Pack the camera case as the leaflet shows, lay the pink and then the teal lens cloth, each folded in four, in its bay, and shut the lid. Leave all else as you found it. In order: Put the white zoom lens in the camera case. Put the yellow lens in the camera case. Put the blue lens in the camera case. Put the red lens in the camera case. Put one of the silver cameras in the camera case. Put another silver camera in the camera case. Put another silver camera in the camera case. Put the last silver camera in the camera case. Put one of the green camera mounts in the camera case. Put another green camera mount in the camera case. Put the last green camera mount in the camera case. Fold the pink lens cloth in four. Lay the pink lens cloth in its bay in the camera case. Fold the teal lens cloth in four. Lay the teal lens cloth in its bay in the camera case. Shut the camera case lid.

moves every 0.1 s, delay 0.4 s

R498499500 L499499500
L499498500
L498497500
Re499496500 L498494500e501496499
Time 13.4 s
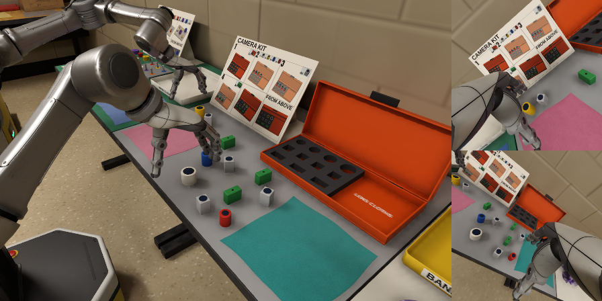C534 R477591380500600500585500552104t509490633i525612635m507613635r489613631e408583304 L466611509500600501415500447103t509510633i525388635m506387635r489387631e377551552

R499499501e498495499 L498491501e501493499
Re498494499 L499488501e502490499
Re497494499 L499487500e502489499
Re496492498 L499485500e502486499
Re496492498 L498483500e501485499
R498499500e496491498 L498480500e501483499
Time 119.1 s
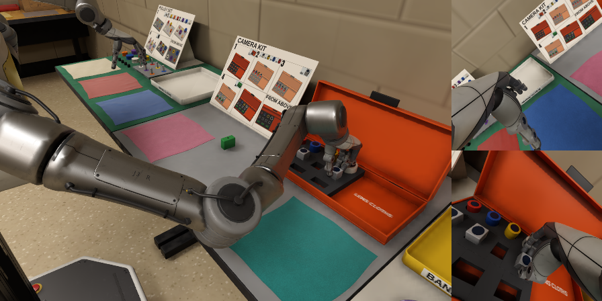C534 R577634429501600500582499557032t514525634i525572636m507573634r489547560e498597348 L403601559500600501415500447103t509510633i525388635m506387635r489387631e299525530

hold
R499497499
R498493499500500501500
R497485498
R495480496500499501500i500502500m500499500r500498504
R496485497r500499505
R498494498t500501500r500499506
Rr500499506
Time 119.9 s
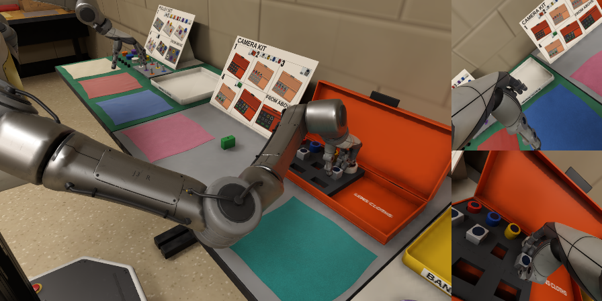C534 R577633429501600500582499557034t514525634i525573636m507577635r489547560e498596347 L403601559500600501415500447103t509510633i525388635m506387635r489387631e299525530

Rr500499505
R497498498500499501500t500498500i500503500m500502500r500499504
R486494492500495500500t499494500i500506500m500505500r500499502
R474491486500490500500t499494500i500507500m500506500
R465492482500485500500
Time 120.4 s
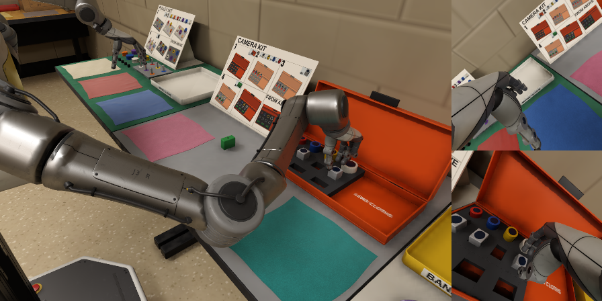C534 R575628428500600500582500557034t514525634i525575636m507576635r489545567e499594346 L403601559500600501415500447103t509510633i525388635m506387635r489387631e299525530

R461494482501483501500
R460496485500482501500t500499500
R461498488500482501500
R462499489500482501500
R462500488500482502500
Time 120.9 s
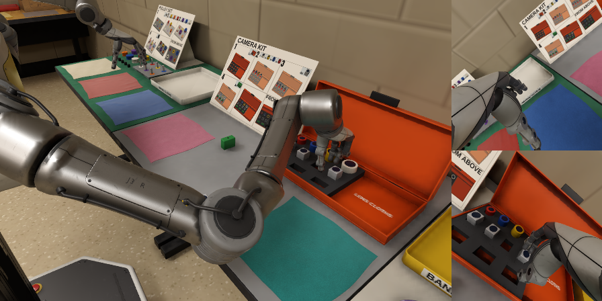C534 R566625423501600500574500567046t514520634i525582636m507582635r489544571e497595336 L403601559500600501415500447103t509510633i525388635m506387635r489387631e299525530

R463500488500481502500
R463501488500481501500
R462501489500482501500
R462501489500482502500
R462500488500482502500
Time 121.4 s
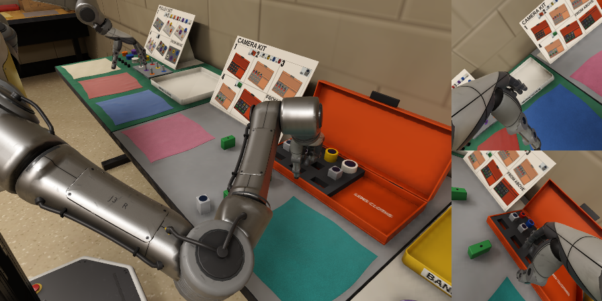C534 R546624417501600500549500587047t513519634i525583636m507582635r489544571e492595320 L403601559500600501415500447103t509510633i525388635m506387635r489387631e300525530

R461499488501482501500
R461499488501482501500
R462500488500482501500
R462500489500482501500
R461499490500482501500
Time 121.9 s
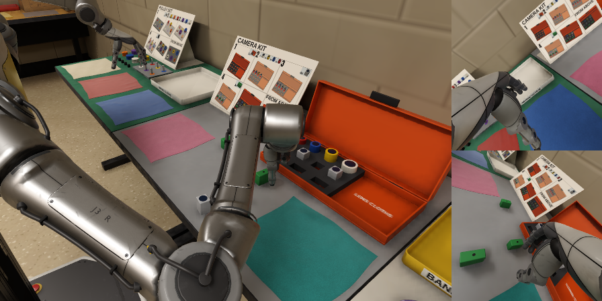C534 R526624411500600500518500598047t513519634i525583636m507582635r489544571e488593309 L403601559500600501415500447103t509510633i525388635m506387635r489387631e300525530

R462499490500481501500
R463500489499482501500
R464500489500483501500
R465501490500484501500
R469506491500487501500
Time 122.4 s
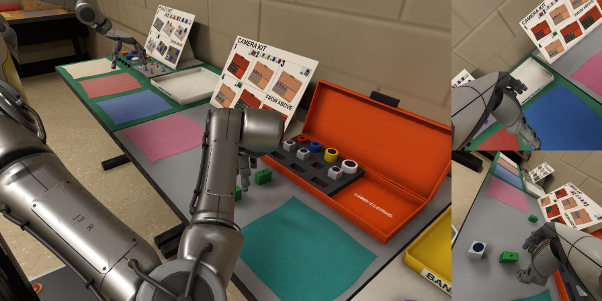C534 R506624406501600501486499599047t513519634i525583636m507582635r489544571e484590300 L403601559500600501415500447103t509510633i525388635m506387635r489387631e300525530

R475509492500491501500
R483510494
R490509497
R495505499
hold
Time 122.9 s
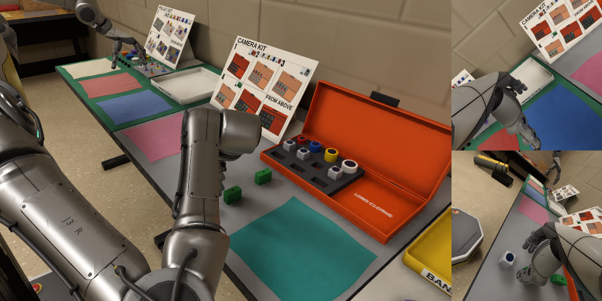C534 R487626400500600501456499590047t513519634i525583636m507582635r489544571e480588294 L403601559500600501415500447103t509510633i525388635m506387635r489387631e300525530

hold
R500503498500499500500
R500507497
R500512497
R500514498500499500500
